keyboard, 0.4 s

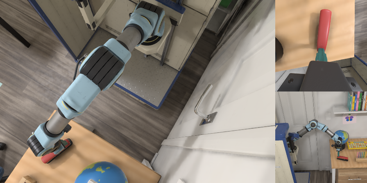R -331 1023 -2, 0 100 0, -65 0 76, 0. Camera 1818, 0 97 22, 100 0 0

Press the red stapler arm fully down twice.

> d1 f7 w1
